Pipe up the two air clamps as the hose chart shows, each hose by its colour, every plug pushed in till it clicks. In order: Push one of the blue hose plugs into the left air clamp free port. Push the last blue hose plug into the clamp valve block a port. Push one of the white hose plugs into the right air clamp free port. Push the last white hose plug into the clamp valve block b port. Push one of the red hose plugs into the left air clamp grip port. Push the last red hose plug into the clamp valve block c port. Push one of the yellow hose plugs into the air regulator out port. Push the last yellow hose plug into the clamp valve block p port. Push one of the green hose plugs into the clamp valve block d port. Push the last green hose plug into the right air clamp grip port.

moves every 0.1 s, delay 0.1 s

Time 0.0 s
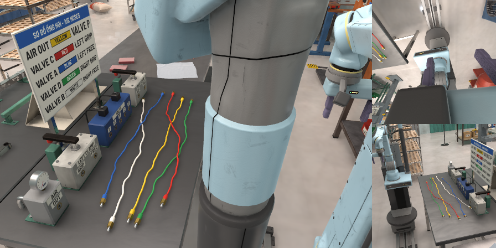C536 R588591387500600500598500481072e565531310

hold
B501500502
B504500507
B507500513
B511500520
B515500527
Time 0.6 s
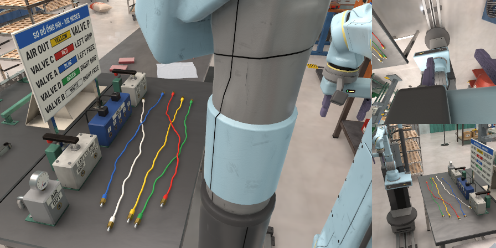C536 R585591390500600500599500483072e565531312

B519499534
B523498540
B527498546
B532497552
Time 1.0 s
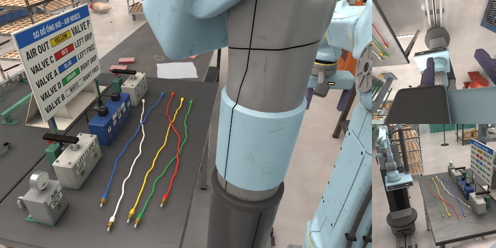C536 R576591401500600500600500494072e564531322

B535495557
B539492562
B541489565
B546487570
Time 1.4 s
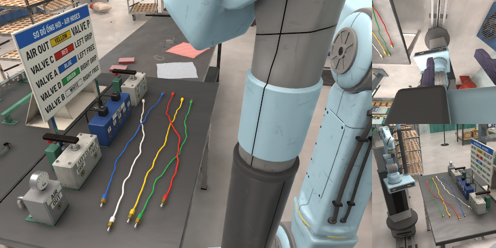C536 R561591418500600500599500512072e563531339

B548484573
B549479576
B552474581
B553471582
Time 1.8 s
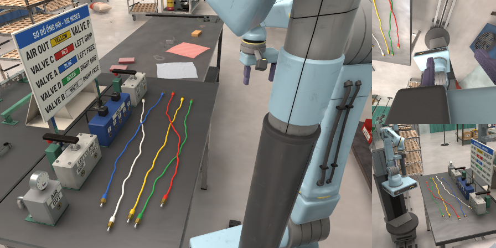C536 R542591436500600500594500534072e563531361

B551468582
B550463584
B549459585
B545457582
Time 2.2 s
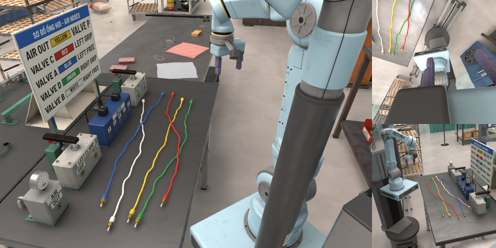C536 R523591453500600500582500557072e563531385

B542454584
B538453583
B533453580
B529453578
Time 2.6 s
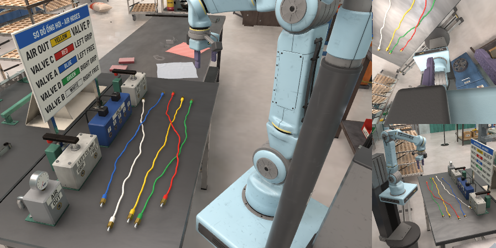C536 R507591463500600500565500576072e564531408

B525454574
B520456570
B516458569
B513461564
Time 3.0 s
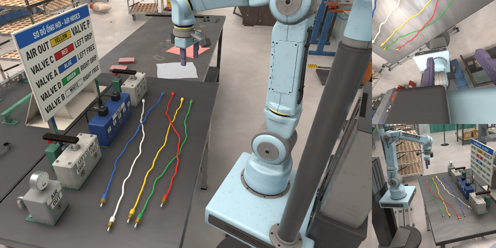C536 R497591468500600500547500588072e565531425

B511464560
B507467554
B504472547
B504476543
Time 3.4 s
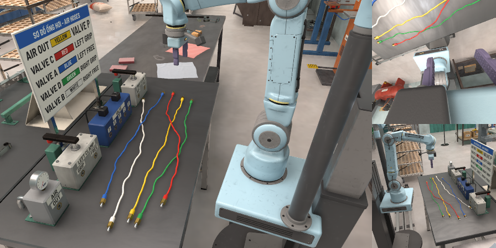C536 R492591467500600500531500595072e567531436

B503480537
B501483530
B500487522
B500491516
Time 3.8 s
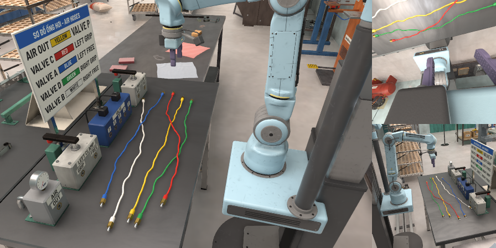C536 R490591465500600500521500598072e567531442

B500495510
hold
hold
hold
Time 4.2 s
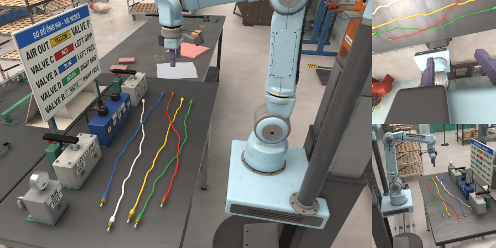C536 R490591465500600500518500598072e568531442

hold
R496505495
R492510489500498500500
R486517482500492501500
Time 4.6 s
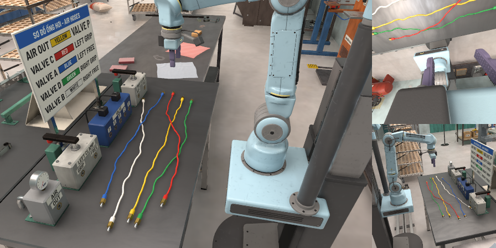C536 R489593463500600500518500598072e566531442

R481522477500487502460
R480524475500484503460
R481523476500482503460
R482521477500481503468
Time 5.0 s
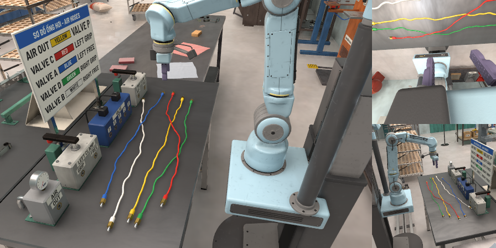C536 R481602453497600500498500600052e560531442

R481522477500481503500
R482522477499481504500
R482522476499481504500
R483521477499481503500
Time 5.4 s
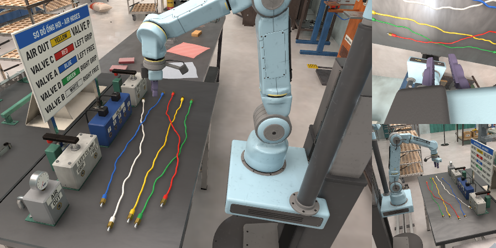C536 R473612443493600497469500595027e552533442

R482521477499481503500
R483521477499481503500
R482521476498481503500
R481521477498481503500
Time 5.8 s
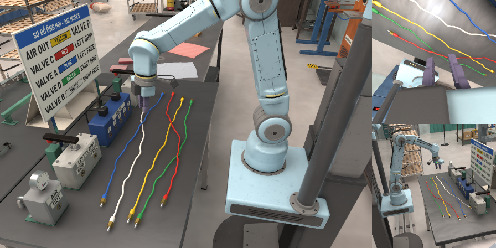C536 R466621432490599494443500582027e543535441

R481521477498481503500
R482521477498481502500
R483521478498482502500
R482522477497481502500
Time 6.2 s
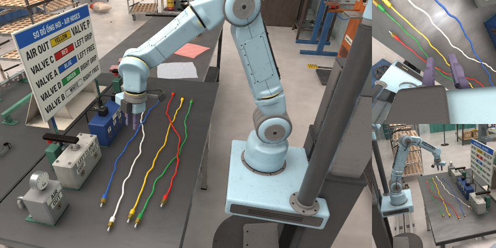C536 R458630422490599488422500562027e531540441

R482522477497481502500
R483522478497482502500
R484522477497482501500
R483523477497481501500
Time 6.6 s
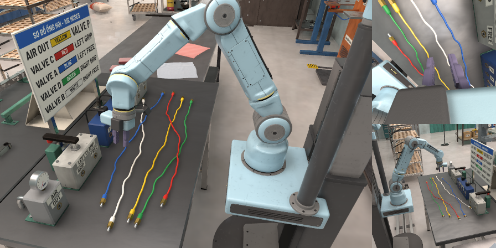C536 R450640412492598481407500538027e518547442

R483524477497481501500
R483525477497482501500
R483525477497485501500
R486521482498492501500
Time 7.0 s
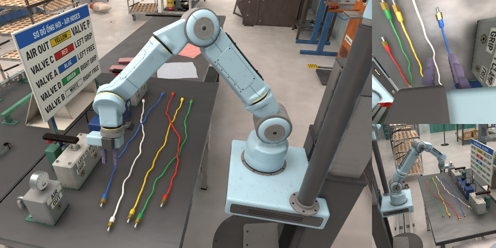C536 R443651402498597475401500511027e505557441

R491515488500497501500
R496507494500499500500
hold
hold
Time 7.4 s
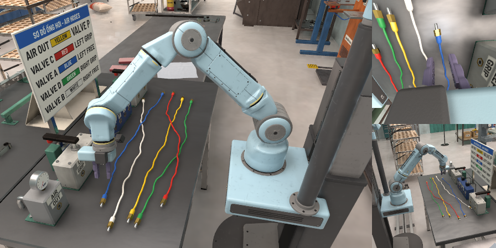C536 R440656397499597474400500505027e501561440

hold
hold
R499505496
R498511492
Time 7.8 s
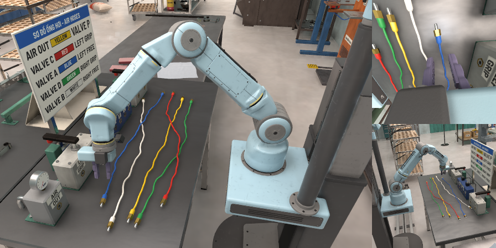C536 R440656397499597474400500505027e501562440

R498523488500499500500
R498531488500498500500
R498531491
R499525495
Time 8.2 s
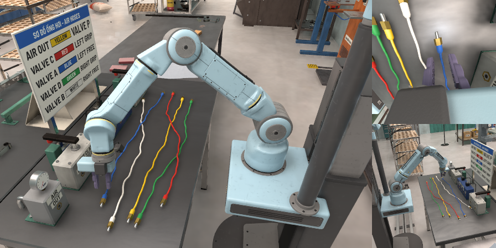C536 R439667392500597474400501503027e495568436

R500517497
R500512498
R500506499
hold
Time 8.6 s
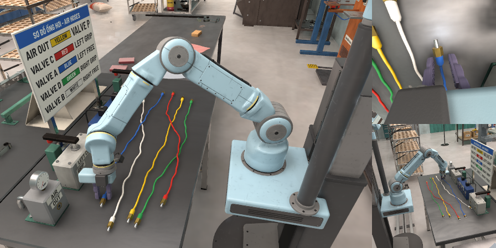C536 R439673391499597474400500503027e493571436

R500503500
R500503500500500500490
R500503500500500500490
R500503500500499500474
hold
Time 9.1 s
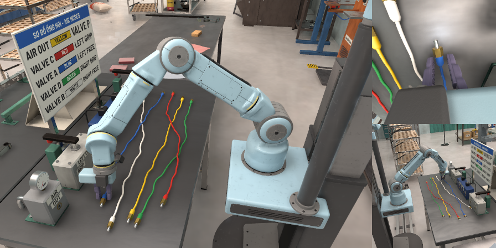C536 R439673391499597474400500503017e493571436

R500503500500500500500
hold
hold
hold
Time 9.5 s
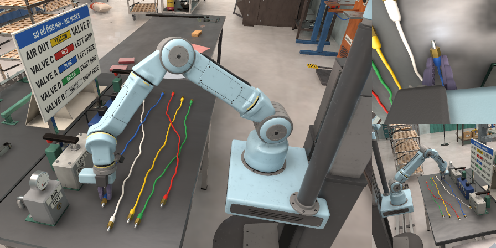C536 R439673391499597474400500503013e493571436

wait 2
R500496500
R500488501500501500500
R500481503500507500500
R500479505500513500500
R500482506500516500500
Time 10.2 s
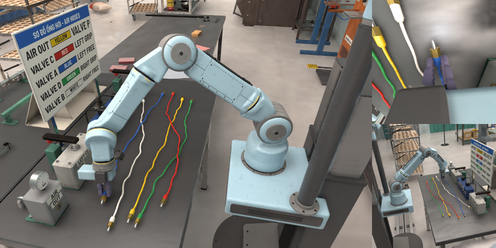C536 R439668392497597474401500510013e497566436

R501484507500519500500
R501486507500519500500
R501487508500518500500
R500488510500519500500
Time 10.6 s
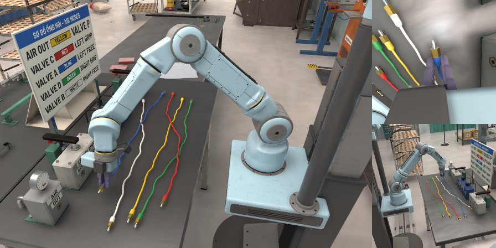C536 R439661395490597476407500537013e503560434

R501490511500518500500
R501491511500517500500
R501493511500515500500
R501496506500509500500
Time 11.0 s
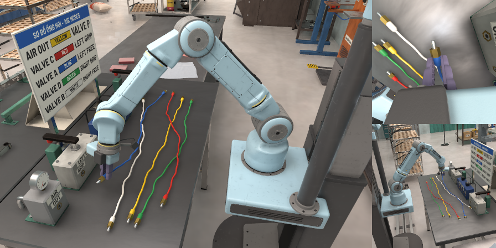C536 R439657400484596479420500560013e507556432

hold
R500500500
hold
hold
